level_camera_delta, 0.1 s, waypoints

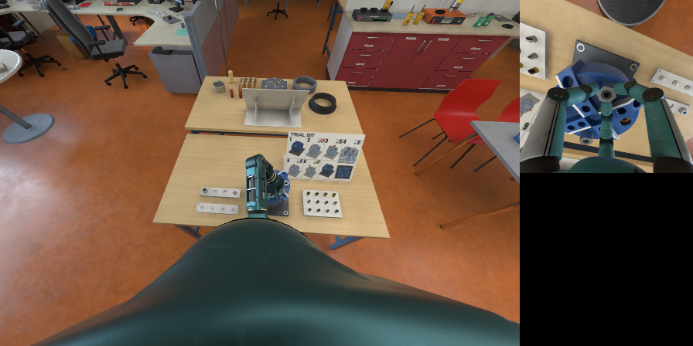R 55 764 351, 0 100 0, -97 0 25, 26, tips 0 -22 152, 19 11 152, -17 10 152. Camera 963, 0 85 53, 100 0 0

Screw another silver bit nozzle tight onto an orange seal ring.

R500493499500480500505t500498500i502501500m498501500
